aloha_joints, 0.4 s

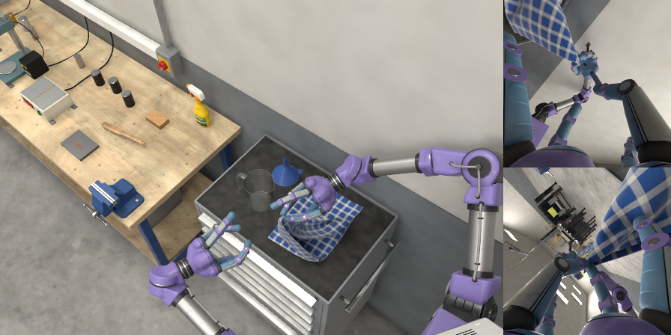R joints -24 134 106 28 49 -44, 634 -257 272, 46 80 -39, -88 47 -8, 0, tips 0 -10 179, 116 0 177, 1 9 181, -115 0 177. L joints 69 -8 36 -137 133 -33, 687 -85 328, -37 -93 0, 93 -37 -1, 40, tips 0 30 179, 144 0 159, 0 -29 179, -144 0 159. Camera 166 390 1640, 40 -43 -81, -80 -60 -7
[1.205, -0.134, 0.626, -2.395, 2.314, -0.572, 0.20, 0.000, 0.030, 0.179, 0.144, 0.000, 0.159, 0.000, -0.029, 0.179, -0.144, 0.000, 0.159, -0.413, 2.340, 1.850, 0.486, 0.852, -0.773, 0.00, 0.000, -0.010, 0.179, 0.116, 0.000, 0.177, 0.001, 0.009, 0.181, -0.115, 0.000, 0.177]

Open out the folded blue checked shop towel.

[1.203, -0.134, 0.629, -2.394, 2.313, -0.570, 0.20, 0.000, 0.030, 0.179, 0.147, 0.000, 0.156, 0.000, -0.030, 0.179, -0.147, 0.000, 0.156, -0.401, 2.362, 1.907, 0.677, 0.768, -0.754, 0.00, 0.000, 0.003, 0.171, 0.116, 0.000, 0.177, 0.000, -0.014, 0.167, -0.115, 0.000, 0.177]
